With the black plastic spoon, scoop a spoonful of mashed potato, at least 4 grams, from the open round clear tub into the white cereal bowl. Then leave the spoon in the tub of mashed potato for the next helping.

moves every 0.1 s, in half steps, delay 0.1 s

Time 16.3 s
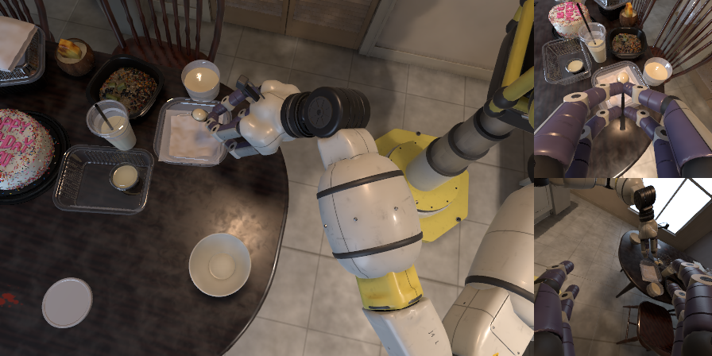C571 R569645437470550419410457507202t529383735i529616735m471616735r471384735e644696558 L485691347439573531544499590000t529510733i529491733m471486734r471514734e581653212

L519492395496488495500
L519498395496490495500
L519502393495490493500
L520504397497490492500
L519508395498488494500
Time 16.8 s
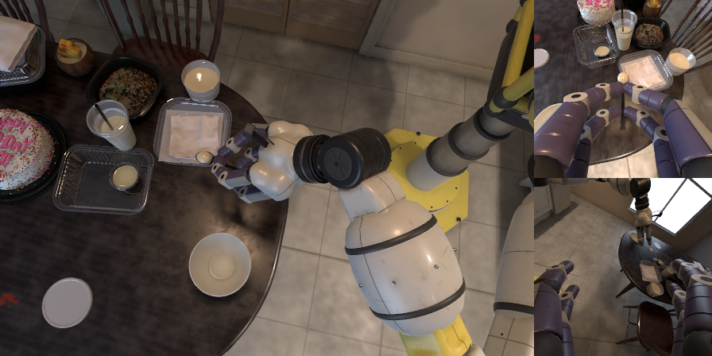C571 R568645437470550419410457507202t529383735i529616735m471616735r471384735e644696558 L490690319439576524536500593000t529510733i529491733m471486734r471514734e602653199

L521514393496488495500e576510464
L522516396496490495500e576514468
L519518400498490494500e573514473
L520520397498488494500
L521524401498490494500
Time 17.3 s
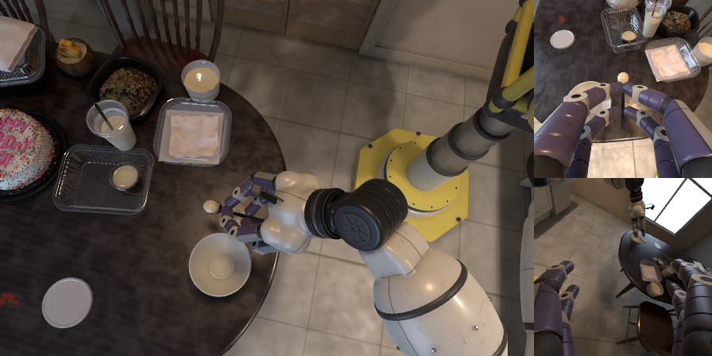C571 R569645437470550419410457507202t529383735i529616735m471616735r471384735e644695558 L495694291441578518528499596000t529510733i529491733m471486734r471514734e624656190

L520524403496490495500
L518520410496490495500e560508484
L514514433497492497500
L510510456499494496500
L505506479
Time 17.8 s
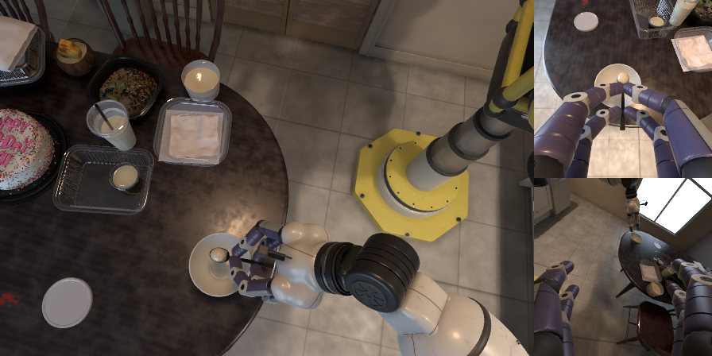C571 R568645437471550419410457507202t529383735i529616735m471616735r471384735e644695558 L500699269442581513521500598000t529510733i529491733m471486734r471514734e640657187

hold
hold
hold
L488500502495500487500
L474500503494500472500
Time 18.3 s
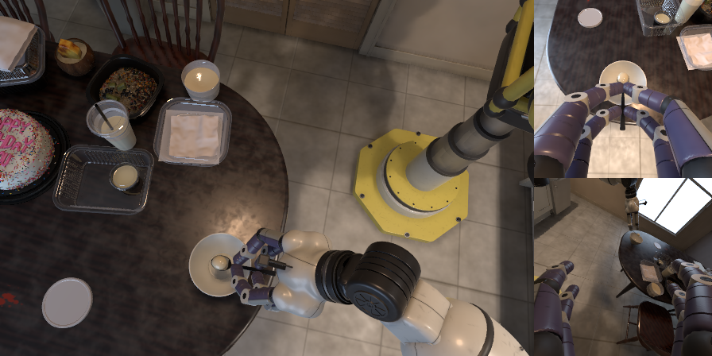C571 R569645437471550419410457506202t529383735i529616735m471616735r471384735e643695558 L500700267444582512520500598000t529510733i529491733m471486734r471514734e637657188

L462500507492500460500
L460500508490498455500
L458498509487498454500
L457502511487500454500
L459502511487500454500
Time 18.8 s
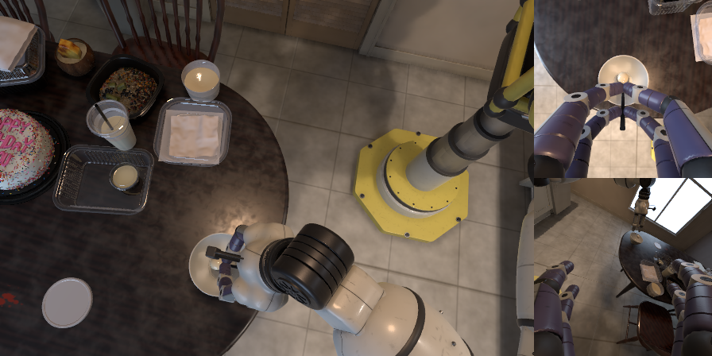C571 R568645437471550419410458506202t529383735i529616735m471616735r471384735e643695558 L492701268476597506520499598000t529510733i529491733m471486734r471514734e601653200

L459502511486498456500
L461508510486498461500e381490584
L469516509487500469500e409492571
L482526504489500483500e451498541
L492538503e482504515
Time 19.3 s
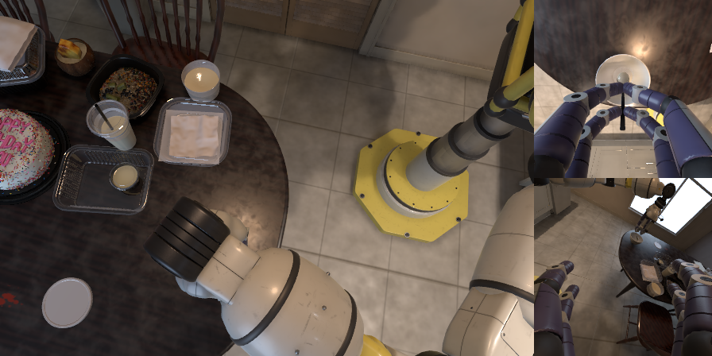C571 R568645437471550419410458506202t529383735i529616735m471616735r471384735e644695558 L485704270513599499520499598000t529510733i529491733m471486734r471514734e575652218

L496536499496500501500
L494524500
L490512502
L490504502
hold
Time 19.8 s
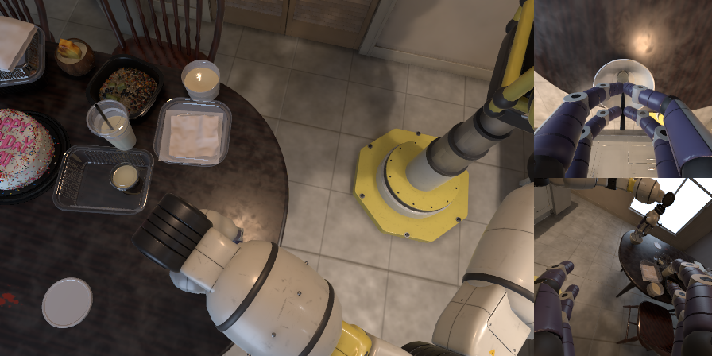C571 R568645437471550419410458506202t529383735i529616735m471616735r471384735e644695558 L483710270513599497520500598000t529510733i529491733m471486734r471514734e574653219

L498500501
hold
hold
hold
hold
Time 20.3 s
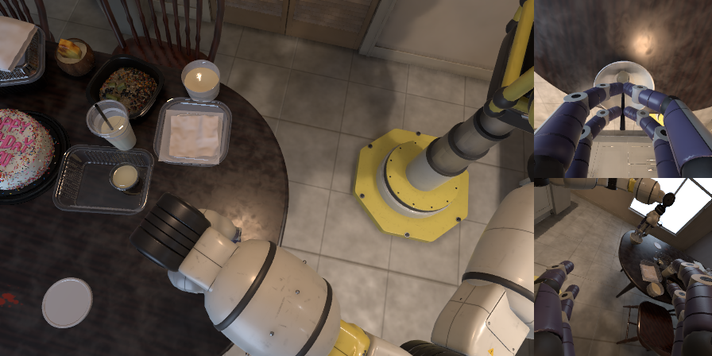C571 R569645437471550419410457506202t529383735i529616735m471616735r471384735e644695558 L483710271512599497520500598000t529510733i529491733m471486734r471514734e573653219

L502502499
L504502499
L506502500
L506500500501500502500
L506500498
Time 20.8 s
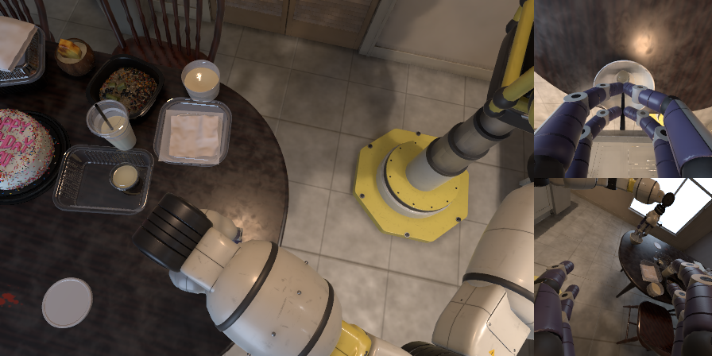C571 R568645437471550419410458506202t529383735i529616735m471616735r471384735e644695558 L484710271512599497520501598000t529510733i529491733m471486734r471514734e575653218

L506500498
L504500499
L504500501500500500500
L506500500
L506500500
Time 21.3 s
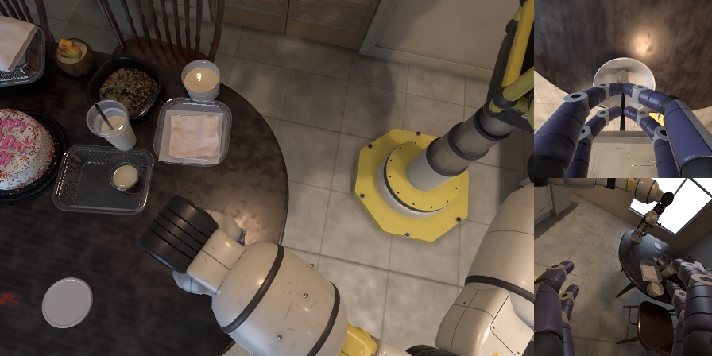C571 R568645437471550419410457506202t529383735i529616735m471616735r471384735e644695558 L485710270511599497520501598000t529510733i529491733m471486734r471514734e576653216

L506500498501500502500
L504500499
L506500498
hold
L506500498
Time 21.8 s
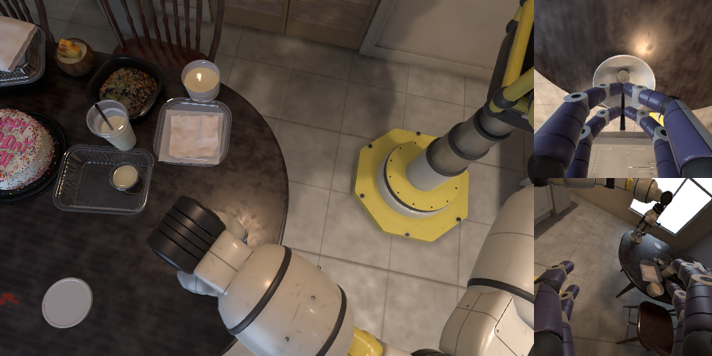C571 R568645437471550419410458507202t529383735i529616735m471616735r471384735e644695558 L486710270510599497520501598000t529510733i529491733m471486734r471514734e578653215

L506500498
L506502500501500502500
L506502500
L506500498
L506500498
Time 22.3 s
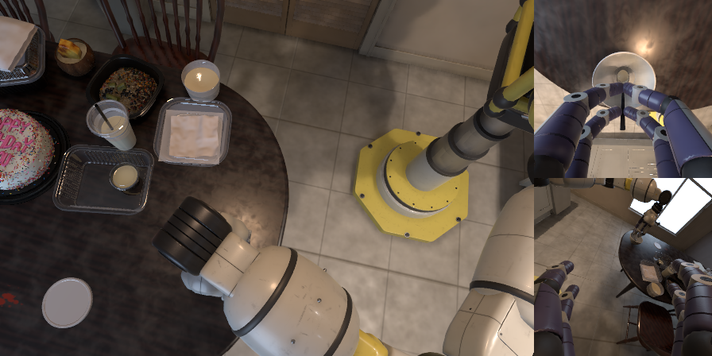C571 R569645437471550419410457506202t529383735i529616735m471616735r471384735e644695558 L488710269509600497520501598000t529510733i529491733m471486734r471514734e579653213

hold
L504500499
hold
L502500499
hold
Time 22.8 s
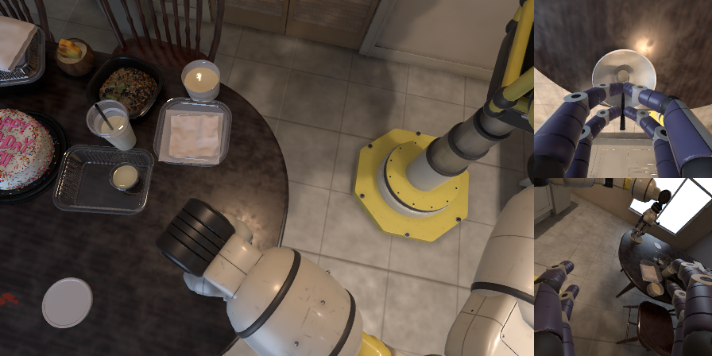C571 R568645437471550419410457506202t529383735i529616735m471616735r471384735e644695558 L489710269509600498520501598000t529510733i529491733m471486734r471514734e580653213

hold
hold
hold
hold
hold
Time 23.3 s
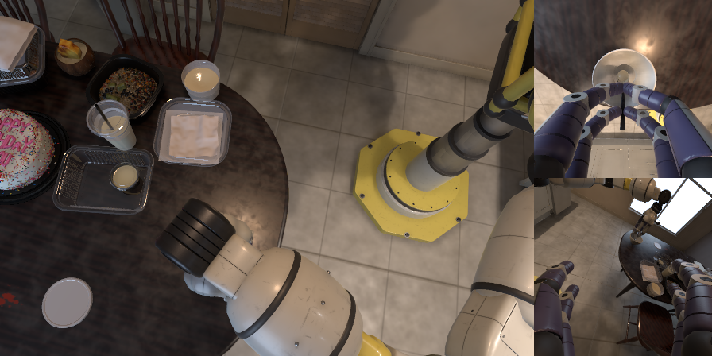C571 R568645437471550419410457506202t529383735i529616735m471616735r471384735e644695558 L489710269509600498520501598000t529510733i529491733m471486734r471514734e580653213

L494488502
L491476503499500498500
L484470504499500496500
L484476504498500494500
L486500503
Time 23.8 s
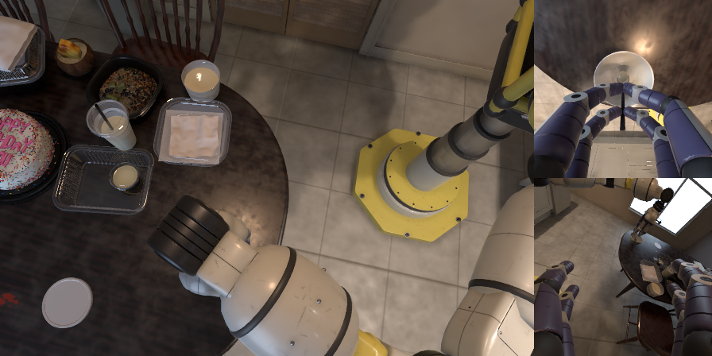C571 R568645437471550419410458506202t529383735i529616735m471616735r471384735e644695558 L486705270512599498520500598000t529510733i529491733m471486734r471514734e576652216

L488522502
L490530502
L488524502
L489510504
L490502502
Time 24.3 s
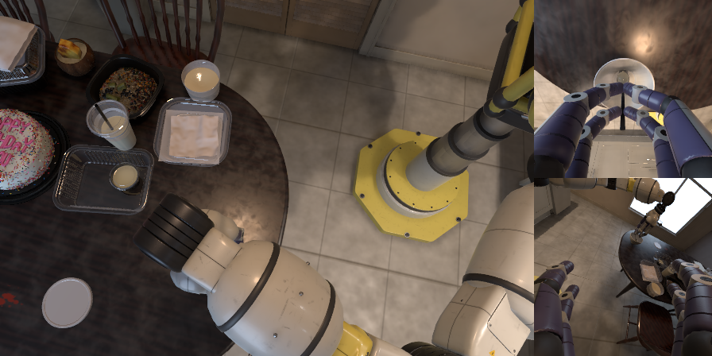C571 R568645437471550419410458506202t529383735i529616735m471616735r471384735e644695558 L483710270513599497520501598000t529510733i529491733m471486734r471514734e574653219

hold
hold
hold
hold
hold
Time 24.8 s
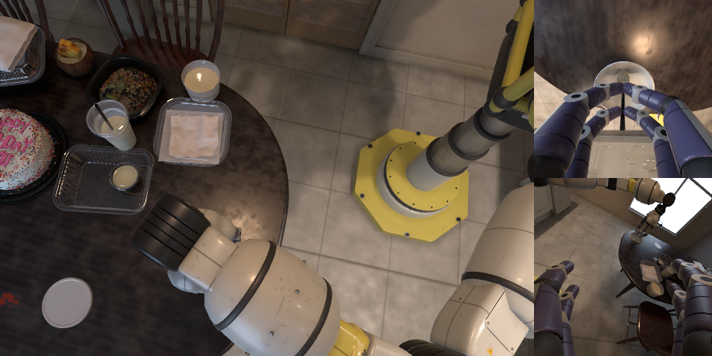C571 R569645437471550419410457506202t529383735i529616735m471616735r471384735e644695558 L483709270512599497520501598000t529510733i529491733m471486734r471514734e573653219

hold
hold
L500502500
L502502499
L504502501
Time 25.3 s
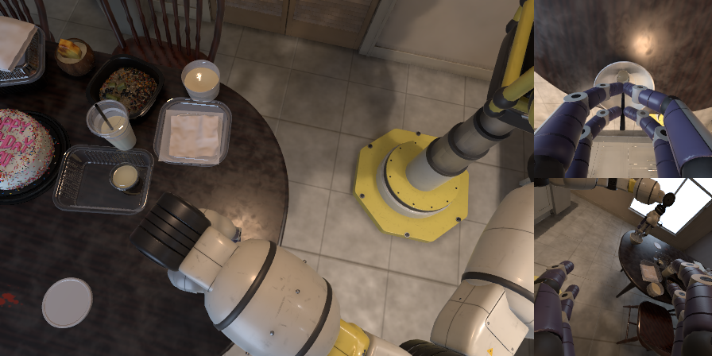C571 R569645437471550419410457506202t529383735i529616735m471616735r471384735e644695558 L483709270512599497520501598000t529510733i529491733m471486734r471514734e573653219

L504502501
L506500498
L506500498501500502500
L506500498
L506500498
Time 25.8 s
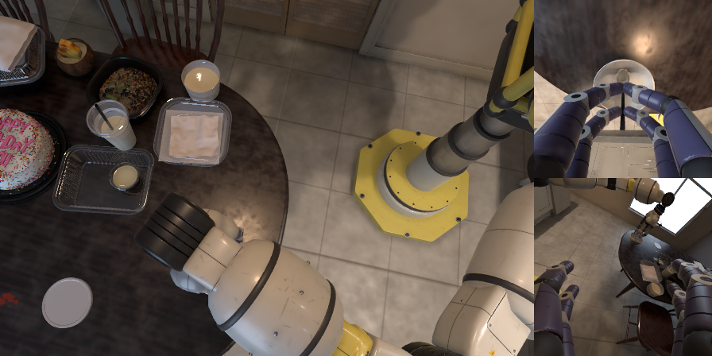C571 R569645437471550419410457506202t529383735i529616735m471616735r471384735e644695558 L484710270511599497520501598000t529510733i529491733m471486734r471514734e575653217

L506500498
L506500500
L506500500
L504500501
L506500498501500502500
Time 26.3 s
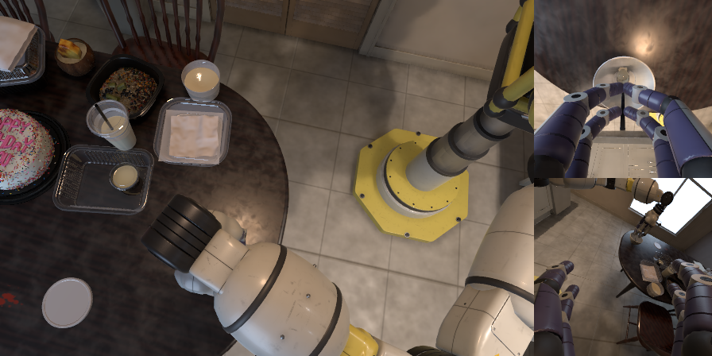C571 R568645437471550419410457506202t529383735i529616735m471616735r471384735e644695558 L485710270511599497520501598000t529510733i529491733m471486734r471514734e576653216

L506500498
L506500498
L504502501
L506502498
L506500498
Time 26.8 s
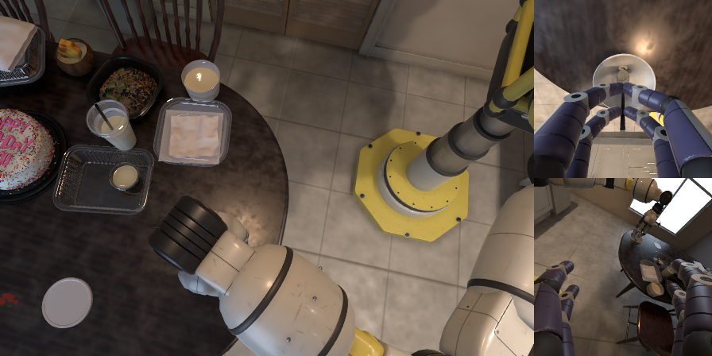C571 R568645437471550419410458506202t529383735i529616735m471616735r471384735e644695558 L487710270510599497520501598000t529510733i529491733m471486734r471514734e578653215

L506500498
L504500501501500502500
L506500500
L506500500
L506500498
